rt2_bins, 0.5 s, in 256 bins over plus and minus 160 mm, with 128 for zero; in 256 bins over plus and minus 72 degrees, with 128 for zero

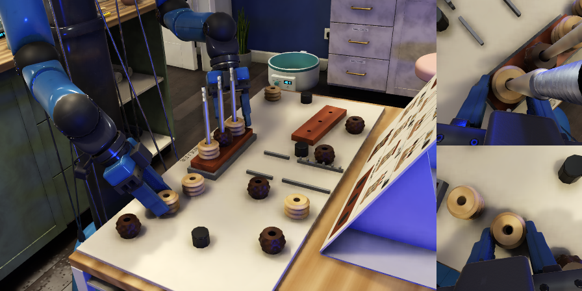R 534 -224 33, 38 39 -84, 71 -70 0, 43. L 463 51 59, 44 -31 -84, -57 -82 0, 52. Base. Camera 1149 -620 559, -64 58 -50, 70 71 -7

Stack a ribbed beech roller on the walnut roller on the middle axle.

0 127 141 176 125 127 125 164 125 130 131 128 128 128 114 128 128 128
